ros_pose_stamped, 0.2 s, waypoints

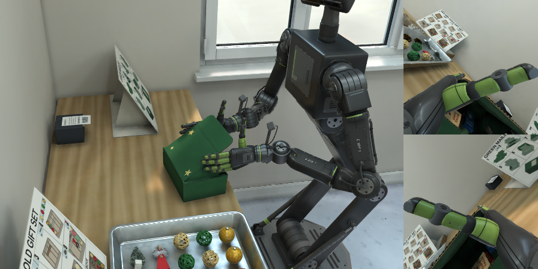R 465 36 948, 61 79 -9, 79 -61 -4, 96, tips 122 2 32, 25 142 99, 5 143 112, -24 133 108, -26 64 112. L 439 117 947, 67 -73 -13, -74 -67 -4, 96, tips 122 -1 32, 21 -135 106, 5 -142 113, -18 -141 102, -33 -121 88. Base. Camera 802 1416 1791, -20 -84 -51, -98 22 2
right_pose: {position: {x: 0.4648, y: 0.0355, z: 0.9482}, orientation: {x: -0.666, y: -0.314, z: -0.601, w: 0.310}}
right_gripper: {position: 0.0960}
right_thumb: {thumb_x: 0.1222, thumb_y: 0.0016, thumb_z: 0.0320}
right_index: {index_x: 0.0250, index_y: 0.1424, index_z: 0.0986}
right_middle: {middle_x: 0.0053, middle_y: 0.1430, middle_z: 0.1121}
right_ring: {ring_x: -0.0245, ring_y: 0.1329, ring_z: 0.1081}
right_little: {little_x: -0.0261, little_y: 0.0638, little_z: 0.1123}
left_pose: {position: {x: 0.4395, y: 0.1173, z: 0.9469}, orientation: {x: 0.680, y: -0.319, z: 0.610, w: 0.253}}
left_gripper: {position: 0.0960}
left_thumb: {thumb_x: 0.1220, thumb_y: -0.0008, thumb_z: 0.0318}
left_index: {index_x: 0.0210, index_y: -0.1349, index_z: 0.1063}
left_middle: {middle_x: 0.0053, middle_y: -0.1416, middle_z: 0.1129}
left_ring: {ring_x: -0.0177, ring_y: -0.1408, ring_z: 0.1021}
left_little: {little_x: -0.0326, little_y: -0.1214, little_z: 0.0878}
base: {forward: 0.0000, left: 0.0000, turn_left: 0.000}

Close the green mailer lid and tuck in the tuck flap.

right_pose: {position: {x: 0.4626, y: 0.0418, z: 0.9482}, orientation: {x: -0.662, y: -0.319, z: -0.598, w: 0.320}}
right_thumb: {thumb_x: 0.1217, thumb_y: 0.0004, thumb_z: 0.0308}
right_index: {index_x: 0.0295, index_y: 0.1356, index_z: 0.1054}
right_middle: {middle_x: 0.0061, middle_y: 0.1408, middle_z: 0.1140}
right_ring: {ring_x: -0.0170, ring_y: 0.1266, ring_z: 0.1133}
right_little: {little_x: -0.0235, little_y: 0.0642, little_z: 0.1122}
left_pose: {position: {x: 0.4385, y: 0.1149, z: 0.9452}, orientation: {x: 0.678, y: -0.322, z: 0.606, w: 0.262}}
left_gripper: {position: 0.0956}
left_thumb: {thumb_x: 0.1220, thumb_y: -0.0002, thumb_z: 0.0315}
left_index: {index_x: 0.0216, index_y: -0.1320, index_z: 0.1093}
left_middle: {middle_x: 0.0044, middle_y: -0.1400, middle_z: 0.1143}
left_ring: {ring_x: -0.0207, ring_y: -0.1313, ring_z: 0.1101}
left_little: {little_x: -0.0330, little_y: -0.1221, little_z: 0.0870}
